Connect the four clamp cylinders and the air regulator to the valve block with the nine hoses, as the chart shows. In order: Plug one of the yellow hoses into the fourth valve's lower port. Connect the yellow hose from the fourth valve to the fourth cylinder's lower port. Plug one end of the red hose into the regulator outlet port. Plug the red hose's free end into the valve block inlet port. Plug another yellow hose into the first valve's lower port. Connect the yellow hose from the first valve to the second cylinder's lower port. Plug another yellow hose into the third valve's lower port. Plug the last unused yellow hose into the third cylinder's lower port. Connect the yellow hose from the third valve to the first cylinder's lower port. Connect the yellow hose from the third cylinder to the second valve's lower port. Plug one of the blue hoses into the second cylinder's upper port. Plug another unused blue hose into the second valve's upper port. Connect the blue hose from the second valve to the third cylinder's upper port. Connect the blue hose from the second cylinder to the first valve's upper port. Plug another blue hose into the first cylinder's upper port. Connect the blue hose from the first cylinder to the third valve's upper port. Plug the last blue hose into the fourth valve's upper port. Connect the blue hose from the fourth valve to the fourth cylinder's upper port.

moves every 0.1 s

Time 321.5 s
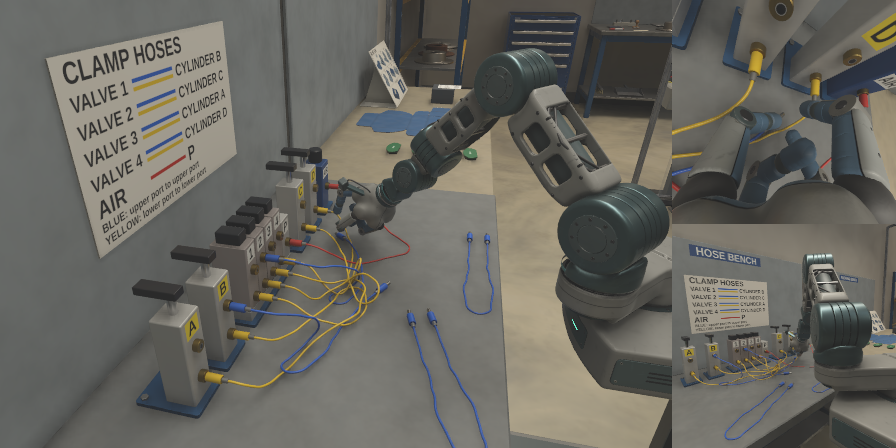C528 R507645515448569550570500572016t500482657i541500657m500517657r523500599e571546445

hold
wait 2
R496502497501495501500
R493505495502491503500
R493508497502493502500
R494508500501497501500
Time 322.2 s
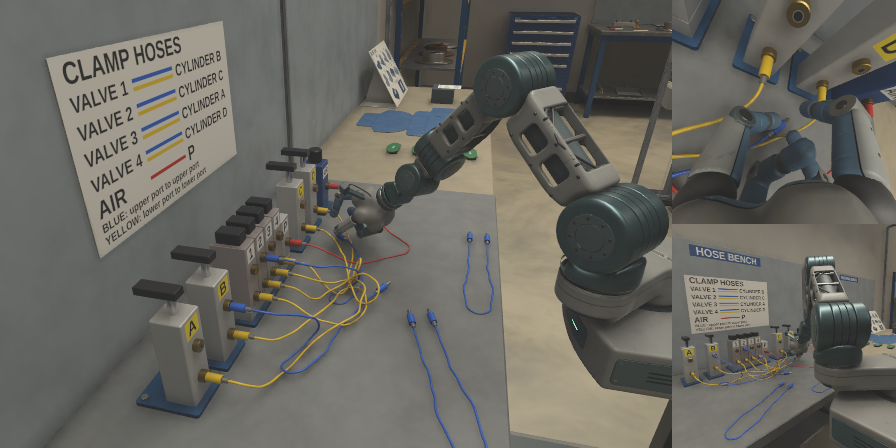C528 R505647514443567547564500577016t500482657i541500657m500518657r523500599e571548448

R495507501
R498507503
R501507504
R502506504
R503505504
